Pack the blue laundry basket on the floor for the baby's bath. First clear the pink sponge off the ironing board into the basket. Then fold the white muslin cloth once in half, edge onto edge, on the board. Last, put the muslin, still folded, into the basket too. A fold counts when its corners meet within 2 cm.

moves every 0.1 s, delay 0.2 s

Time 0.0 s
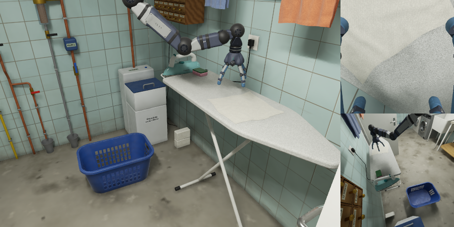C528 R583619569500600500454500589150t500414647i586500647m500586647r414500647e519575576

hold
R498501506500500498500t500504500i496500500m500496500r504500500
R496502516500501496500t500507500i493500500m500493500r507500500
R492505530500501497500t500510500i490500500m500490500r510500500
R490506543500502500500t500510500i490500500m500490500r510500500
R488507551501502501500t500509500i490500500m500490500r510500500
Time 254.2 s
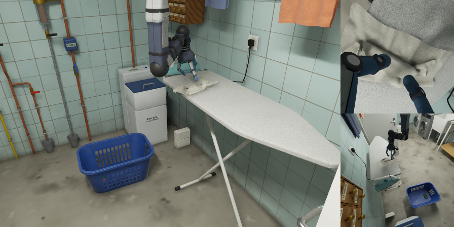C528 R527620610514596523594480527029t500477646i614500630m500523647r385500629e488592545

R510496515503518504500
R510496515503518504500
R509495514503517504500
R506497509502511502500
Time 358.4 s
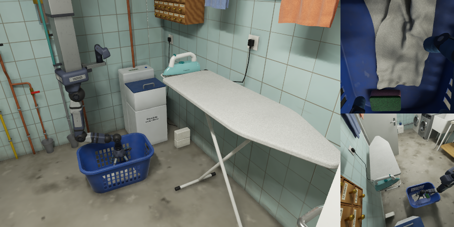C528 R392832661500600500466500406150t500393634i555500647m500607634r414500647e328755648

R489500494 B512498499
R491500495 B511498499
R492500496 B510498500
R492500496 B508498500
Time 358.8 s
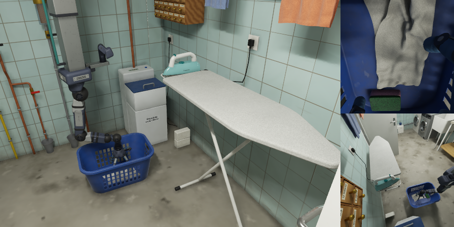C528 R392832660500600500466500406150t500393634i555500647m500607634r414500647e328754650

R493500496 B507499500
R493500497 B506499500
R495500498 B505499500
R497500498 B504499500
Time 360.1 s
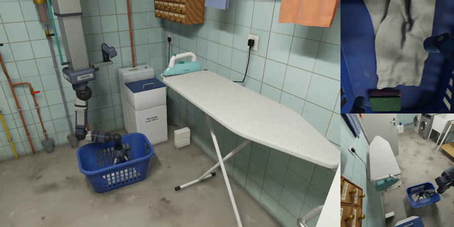C528 R392832661500600500466500406150t500395635i556500647m500607634r414500647e328753652

Rt500505502
Rr504500500
Rt500504501
Rt500504501
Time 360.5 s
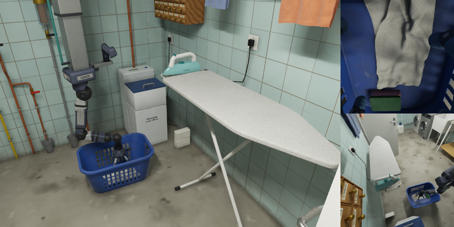C528 R392832661500600500466500406150t500415646i562500647m500607634r419500646e328753652

Rt500504501
Rt500504500
Rt500504500
Rt500504500
Rt500506500
Rt500506500
Rt500506500
R499500501t500506500
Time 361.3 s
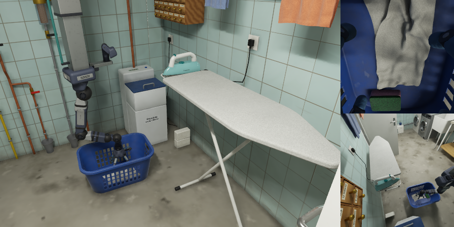C528 R392832661500600500466500406150t500426647i562500647m500607634r419500646e328753652

Rt500506500
Rt500506500
Rt500506499
Rt500505499
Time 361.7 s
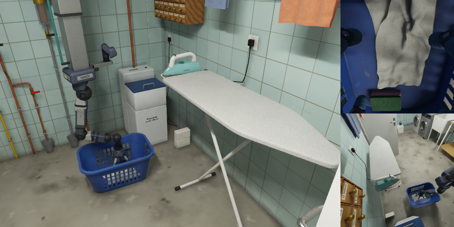C528 R392832661500600500466500406150t500433647i562500647m500607634r419500646e327753651

R500502502500496500500t500505499
R501505505500489500500t500504499
R502507508500484500500
R502507509500482500500t500501500
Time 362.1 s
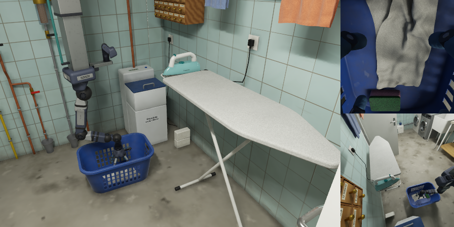C528 R392833662500600500472500404150t500441646i562500647m500607634r419500646e328753651

R501507509500482500500
R501508509500482500500
R501508509500483500500t500499500
R501508509501483500500
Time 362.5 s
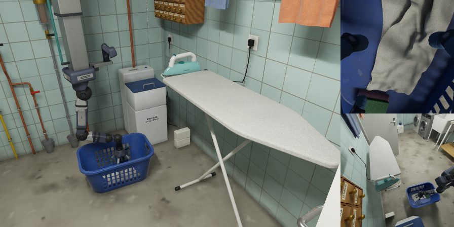C528 R393837666500600499499499400150t500442646i562500647m500607634r419500646e331754650

R502507509501483500500
R502507509500482500500
R501508509500482500500
R501508509500482500500
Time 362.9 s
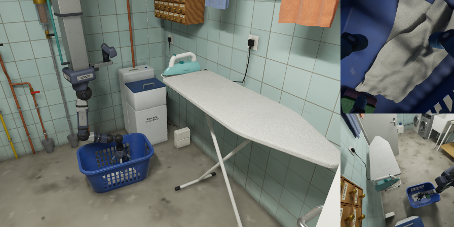C528 R393840670500600500525500403150t500441646i562500647m500607634r419500646e333754650

R501506507500487500500
R501502503500494500500
hold
hold
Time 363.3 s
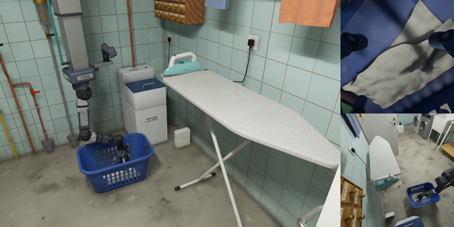C528 R394842672500600499543499410150t500441646i562500647m500607634r419500646e336755650

hold
R499512501
R497524502
R496529502
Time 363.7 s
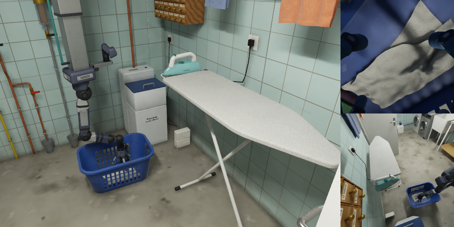C528 R394843672500600500542500409150t500441646i562500647m500607634r419500646e336755650

R497526501
R498520500
R499514500
R500511500
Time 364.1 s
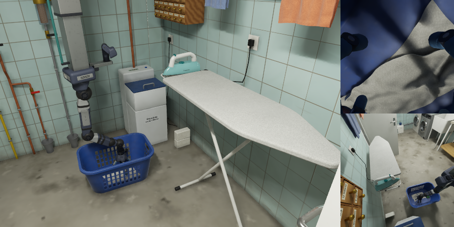C528 R392854673500600499542499409150t500441646i562500647m500607634r419500646e340755651

R500510500
R500509501
R500509500
hold
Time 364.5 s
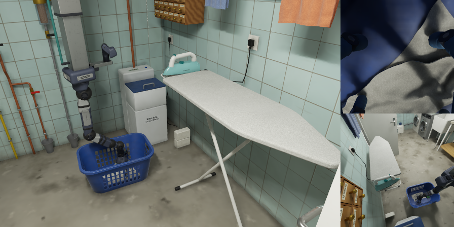C528 R392860673500600499542500409150t500441646i562500647m500607634r419500646e343756653

hold
R499501500500500501500
hold
hold
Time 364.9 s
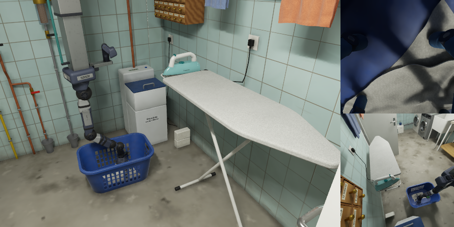C528 R392861673500600500542500409150t500441646i563500646m500607634r419499646e344756653

Ri508500500r500500501
Ri503500501
Ri503500501
Ri502500501r498500500
Ri503500501
Ri504500501r497500500
Ri504500501r497500500
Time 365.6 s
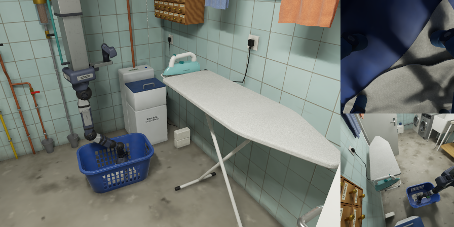C528 R392861673500600500542500409150t500441646i565500647m500607634r418500647e344756653

Ri505500501r497500500
Ri505500500
Ri506500500
Rt500501500i506500500
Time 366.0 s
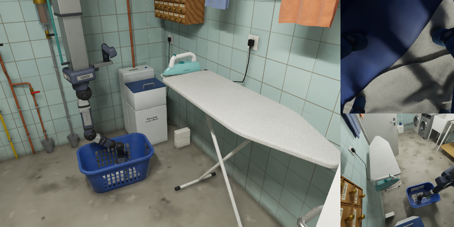C528 R392861673500600500542500409150t500441646i569500648m500607634r414500647e344756653

hold
Ri505500500
Ri505500500
Ri505500500
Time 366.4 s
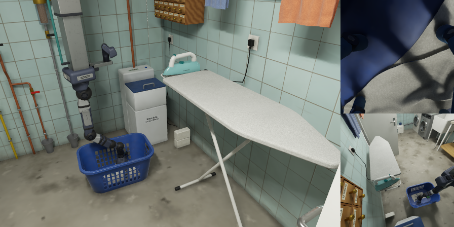C528 R392861673500600500542500409150t500441646i574500648m500607634r414500647e344756653

Ri505500499
Ri506500499
Ri506500499
hold
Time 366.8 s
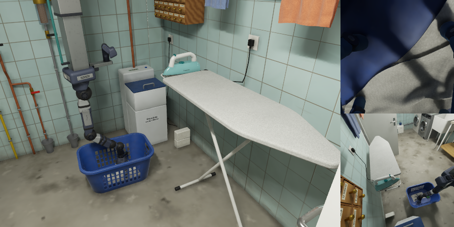C528 R392861673500600500542500409150t500441646i580500648m500607634r414500647e344756653

Ri504500499
hold
hold
R501493500500500500500t500501500
R501486500
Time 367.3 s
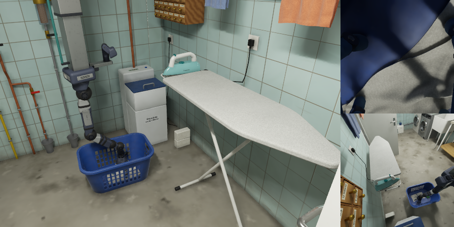C528 R392861673499600500542500409150t500441646i585500647m500607634r414500647e344756653

R500483499
R500482499
R504477499
R506473498
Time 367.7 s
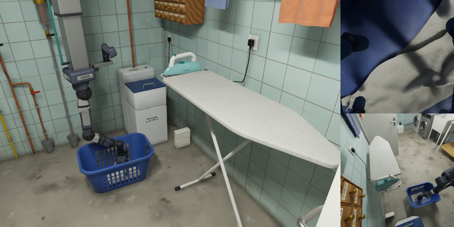C528 R392854673500600500542500409149t500442646i586500647m500607634r414500647e340755651

R507469498
R506470498
R504481498500500500500
R502493499
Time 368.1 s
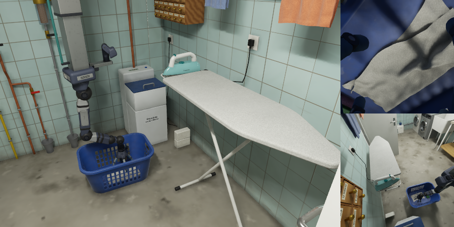C528 R394843672500600500542500409149t500442646i586500647m500607634r414500647e337755650

hold
hold
Rt500507499i500500499m500493505r491500496
Rt500523498i489500503m500486508r487500493
Rt500522498i484500504m500485508r488500493
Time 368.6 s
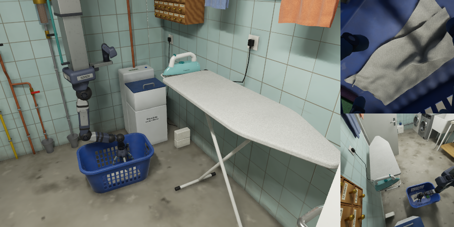C528 R395840672500600500542500409149t500442646i586500647m500607634r414500647e336755650

Ri484500504m500485507r489500493
Ri484500503m500485506r489500493
Ri484500502m500484506
Rt500500501i484500502m500484505
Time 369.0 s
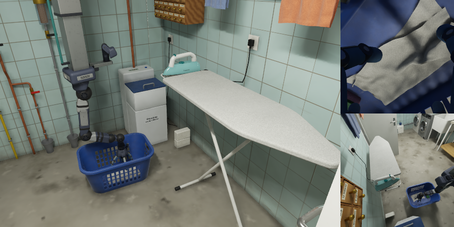C528 R395840672500600500542500409111t500464644i572500650m500592643r401500640e336755650

Rt500499501i484500501m500484504
Rt500498501i488500499m500484503
Rt500498501m500484502
Rt500498501i494500498m500484501
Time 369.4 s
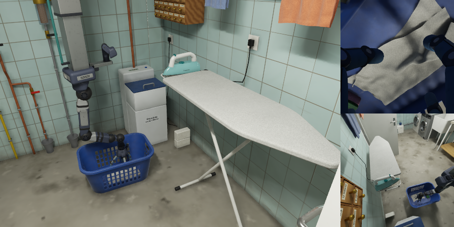C528 R395840672500600500542500409089t500465644i551500653m500571650r393500635e336755650

Rt500498501i494500498m500487500
R501500501500500499500t500498501i494500498m500490499
R509498503501500498500t500498501i494500498m500492499
R517495504501500497500i495500498m500493499
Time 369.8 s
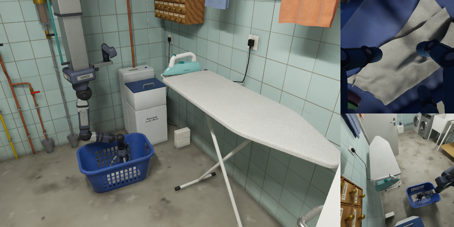C528 R395840672500600500542500409074t500462646i543500650m500553651r393500635e336755650

R523494505501500496500i495500497m500494498
R523494506501500495500m500495498
R522494506502500495500m500496498
R521494506502500496500m500496498
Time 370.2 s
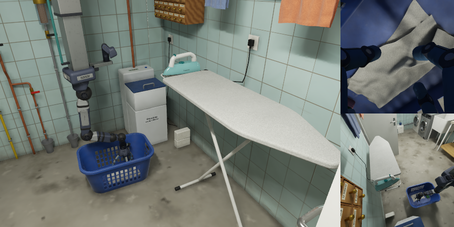C528 R403838674505600501542499409067t500461647i536500647m500544649r393500635e340755652

R522494505501500496500
R523494505501500496500
R522495505501500496500
R521494505502500495500
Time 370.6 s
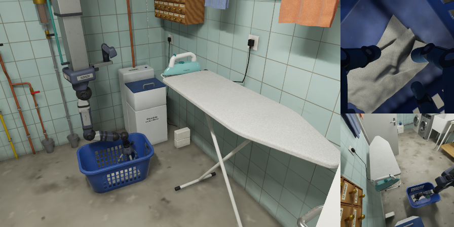C528 R411836676510599503542499409063t500461647i535500646m500540647r393500635e343756653

R521494506502500495500
R520494505501500496500
R513497504
R505499501500500499500
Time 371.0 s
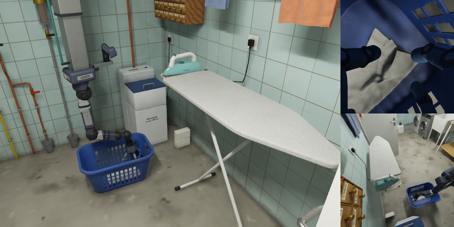C528 R422833678518598506542498409063t500461647i535500646m500539647r393500635e349756655

hold
hold
hold
hold
